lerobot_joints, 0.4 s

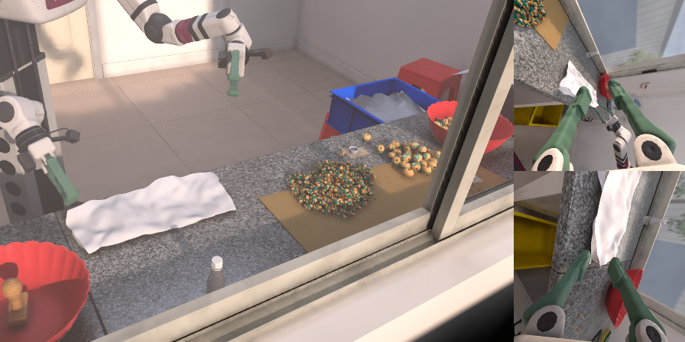R joints -30 20 121 -7 -47 -39, 326 -422 803, 70 -31 -64, 47 -47 74, 31. L joints 41 -2 73 70 -71 29, 576 -59 949, 22 -95 -21, 5 -20 98, 30. Torso joints 740. Camera 845 -1125 1433, -15 82 -56, 97 23 8
{"right_j1.pos": -29.7, "right_j2.pos": 20.4, "right_j3.pos": 121.3, "right_j4.pos": -7.4, "right_j5.pos": -47.4, "right_j6.pos": -39.3, "right_grip.pos": 31, "left_j1.pos": 41.3, "left_j2.pos": -1.9, "left_j3.pos": 73.4, "left_j4.pos": 70.4, "left_j5.pos": -70.9, "left_j6.pos": 29.2, "left_grip.pos": 30, "t1.pos": 740.2}

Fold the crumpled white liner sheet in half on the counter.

{"right_j1.pos": -29.6, "right_j2.pos": 15.0, "right_j3.pos": 103.8, "right_j4.pos": -39.9, "right_j5.pos": -25.6, "right_j6.pos": -17.7, "right_grip.pos": 31, "left_j1.pos": 41.4, "left_j2.pos": -2.0, "left_j3.pos": 73.2, "left_j4.pos": 70.3, "left_j5.pos": -70.9, "left_j6.pos": 29.1, "left_grip.pos": 30, "t1.pos": 740.2}
